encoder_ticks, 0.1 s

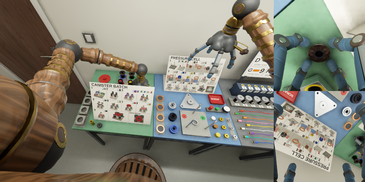R joints 35 74 -63 90 72 -116 -43, 750 -215 1236, 0 0 -100, 0 100 0, 195, tips 0 -110 179, 109 0 179, 0 109 179, -109 0 179. L joints 37 80 -120 95 75 -61 88, 651 168 869, 0 0 -100, -92 -40 0, 63, tips 0 41 179, 42 0 179, 0 -42 179, -42 0 179. Torso joints 481. Base. Camera 108 22 1714, 54 18 -82, 31 -95 0
2451,2892,1328,3074,2870,733,1557,195,0,-110,179,109,0,179,0,109,179,-109,0,179,2465,2958,682,3124,2907,1351,3052,63,0,41,179,42,0,179,0,-42,179,-42,0,179,481,0,0,2048

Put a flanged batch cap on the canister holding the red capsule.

2451,2892,1328,3074,2870,733,1556,195,0,-110,179,109,0,179,0,109,179,-109,0,179,2464,2958,682,3124,2907,1352,3052,47,0,31,179,31,0,179,0,-32,179,-31,0,179,481,0,0,2048
